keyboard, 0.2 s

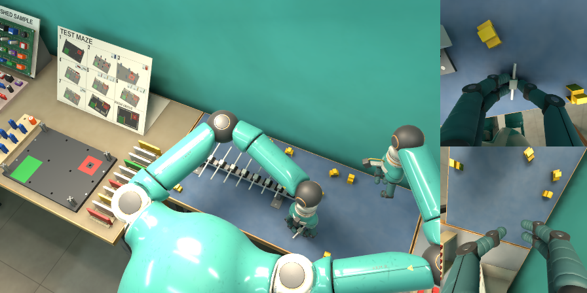R 412 1093 605, 0 100 0, 8 0 100, 24, tips 0 -21 146, 12 20 147, -12 20 147. L 183 1244 542, 0 100 0, 72 0 -70, 10, tips 0 14 146, 12 -14 147, -12 -13 147. Base. Camera 1262, -4 82 57, 100 5 0

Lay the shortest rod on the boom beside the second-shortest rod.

R> x1 L> r1 x10 thumb 0 -5 -3 index 0 2 -1 middle 0 2 -2
